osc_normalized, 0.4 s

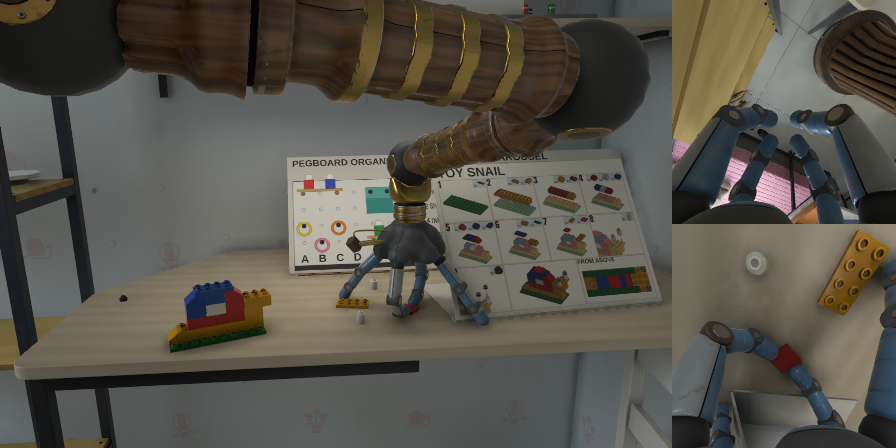R 646 -473 0, 0 0 -100, 94 -33 0, 27, tips 0 -23 162, 138 0 164, 0 23 162, -139 0 164. L 386 427 295, 0 0 -100, 0 -100 0, 30, tips 0 25 178, 25 0 178, 0 -25 178, -25 0 178. Camera -227 -487 374, 96 17 -23, 17 -99 -2

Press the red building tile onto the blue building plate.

[-0.006, 0.005, 0.149, 0.000, 0.000, 0.000, 0.90, 0.000, 0.008, -0.006, -0.048, 0.000, 0.029, 0.001, -0.016, -0.002, 0.033, 0.000, 0.019, 0.002, -0.003, 0.000, 0.000, 0.000, 0.000, 0.69, 0.000, 0.000, 0.000, 0.000, 0.000, 0.000, 0.000, 0.000, 0.000, 0.000, 0.000, 0.000]
